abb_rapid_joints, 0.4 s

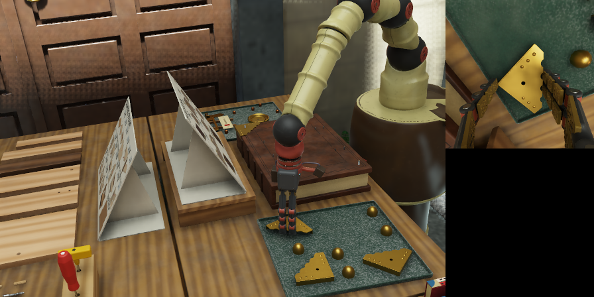R joints -23 39 24 70 0 47 63, 669 272 890, 0 -1 -100, 64 76 -1, 79. Torso joints 255. Base. Camera 1263 1250 1720, -34 -82 -46, -91 42 -7
MoveAbsJ [-23.0,38.7,24.5,69.8,-0.2,46.9,63.3], vmax, fine, tool0;
g_MoveTo 78.8;
Set_torso [255.0];
Set_base [0.0,0.0,0.0];

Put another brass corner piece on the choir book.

MoveAbsJ [-22.9,33.1,22.1,71.3,-0.2,53.3,63.2], vmax, fine, tool0;
g_MoveTo 73.0;
Set_base [0.2,0.0,0.0];
